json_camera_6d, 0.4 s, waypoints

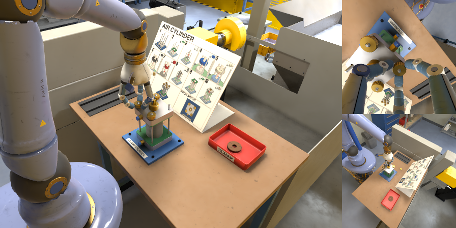R -103 -35 798, -2 77 64, -82 -38 43, 25, tips 0 -20 146, 18 11 146, -18 10 147. Base. Camera 646, 3 -77 -64
{"arm": {"position": [-0.103, -0.035, 0.798], "rotation": [-0.571, 0.512, -0.641, -0.820, -0.379, 0.429], "gripper": 0.025, "thumb": [0.000, -0.020, 0.146], "index": [0.018, 0.011, 0.146], "middle": [-0.018, 0.010, 0.147]}, "base": [0.000, 0.000, 0.000]}

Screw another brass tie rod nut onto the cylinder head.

{"arm": {"position": [-0.103, -0.035, 0.798], "rotation": [-0.586, 0.505, -0.634, -0.810, -0.388, 0.440], "gripper": 0.004, "thumb": [0.000, -0.005, 0.138], "index": [-0.003, -0.001, 0.134], "middle": [0.004, -0.002, 0.133]}, "base": [0.000, 0.000, 0.000]}
